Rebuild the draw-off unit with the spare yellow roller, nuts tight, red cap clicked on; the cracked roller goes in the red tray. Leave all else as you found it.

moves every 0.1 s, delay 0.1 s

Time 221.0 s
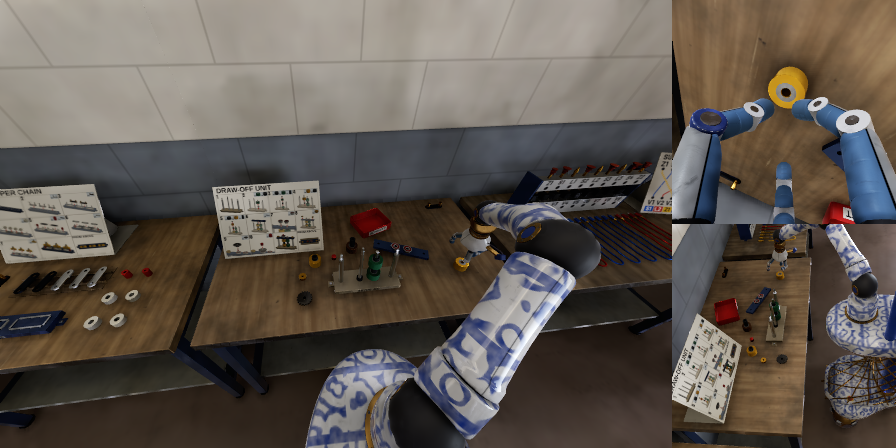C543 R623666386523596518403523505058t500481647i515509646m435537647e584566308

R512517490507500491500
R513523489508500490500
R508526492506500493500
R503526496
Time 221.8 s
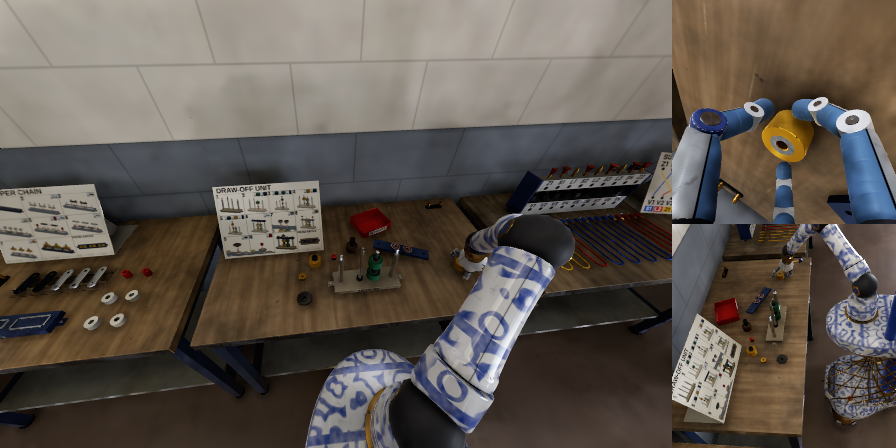C543 R628684383535590528406534508058t500481647i515509646m435537647e580569315

R497501506
R497500506
R497500504
hold
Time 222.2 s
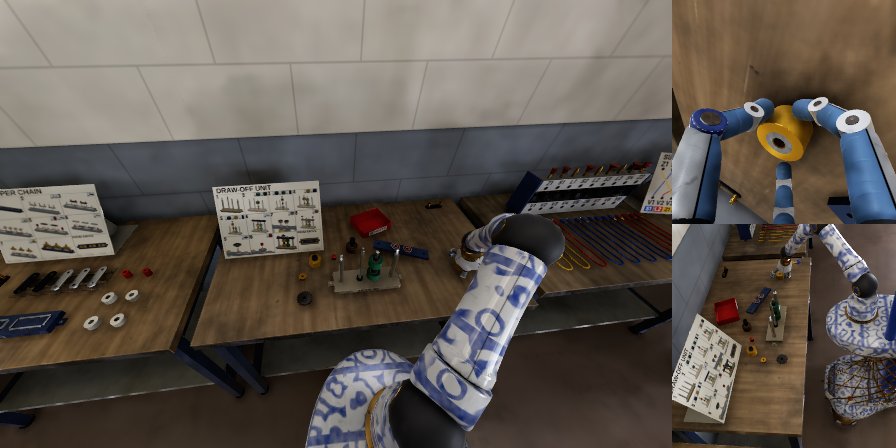C543 R626684386535590528406534508058t500481647i515508647m435537647e579570316

R500499500
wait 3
Rm509495502
Rm514492503
Rm514492503
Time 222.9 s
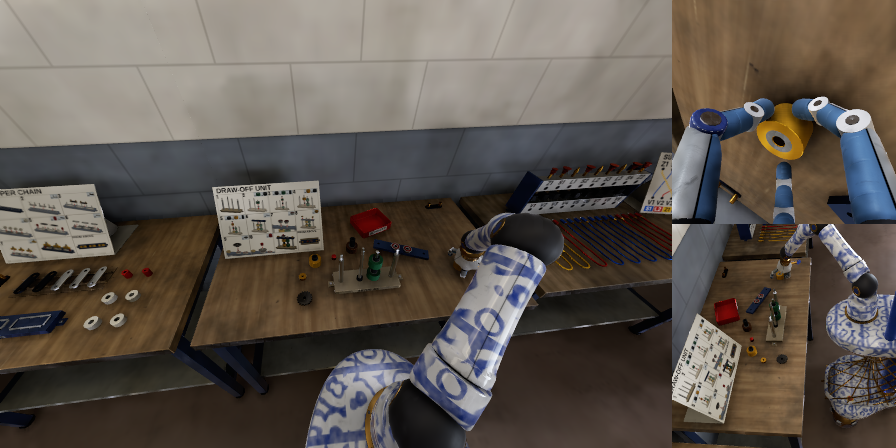C543 R626684386535590528406534508056t500481647i515508647m438536648e579570316

Rm514492502
Rm514492501
Rm514492500
Rm512493499
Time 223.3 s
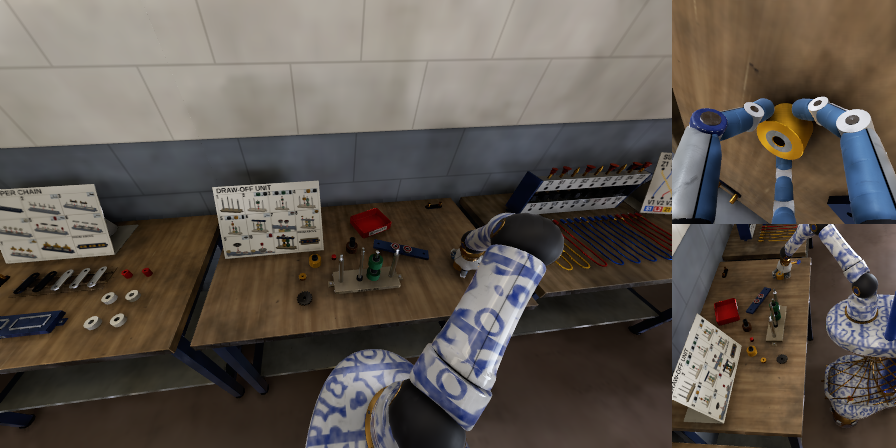C543 R626684386535590528406534508043t500481647i515508647m455526650e579570316

Rm513492499
Ri498501500m514492499
Rt500500499i497502500
Rt500502498i495503499m513492498
